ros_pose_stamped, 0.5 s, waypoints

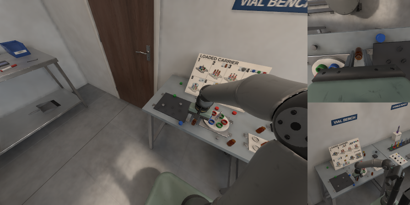R 424 153 31, 0 0 -100, 0 100 0, 25. Base. Camera 2 190 557, 60 35 -72, 50 -86 0
pose: {position: {x: 0.4243, y: 0.1533, z: 0.0311}, orientation: {x: 0.000, y: -1.000, z: 0.000, w: 0.000}}
gripper: {position: 0.0254}
base: {forward: 0.0000, left: 0.0000, turn_left: 0.000}

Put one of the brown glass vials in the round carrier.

pose: {position: {x: 0.4243, y: 0.1533, z: 0.0491}, orientation: {x: 0.000, y: -1.000, z: 0.000, w: 0.000}}
gripper: {position: 0.0148}
base: {forward: 0.0000, left: 0.0004, turn_left: 0.000}
